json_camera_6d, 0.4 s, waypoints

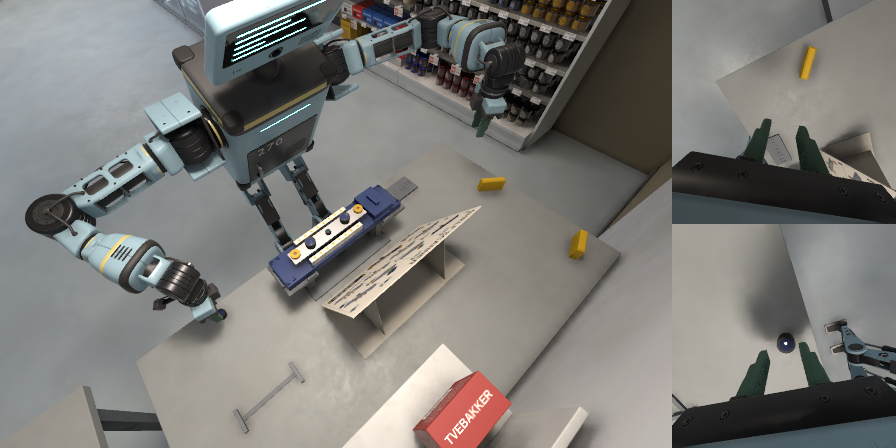R -342 245 866, 7 55 83, -53 -69 50, 41. L 434 -292 934, 8 55 83, 4 83 -55, 36. Base. Camera 887, -7 -56 -83
{"right": {"position": [-0.342, 0.245, 0.866], "rotation": [-0.848, 0.469, -0.246, -0.526, -0.687, 0.501], "gripper": 0.041}, "left": {"position": [0.434, -0.292, 0.934], "rotation": [0.996, -0.077, -0.043, 0.040, 0.832, -0.554], "gripper": 0.036}, "base": [0.000, 0.000, 0.000]}

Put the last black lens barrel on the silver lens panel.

{"right": {"position": [-0.342, 0.244, 0.866], "rotation": [-0.847, 0.470, -0.246, -0.527, -0.687, 0.501], "gripper": 0.046}, "left": {"position": [0.434, -0.292, 0.934], "rotation": [0.996, -0.077, -0.043, 0.040, 0.832, -0.554], "gripper": 0.036}, "base": [0.000, 0.000, 0.000]}
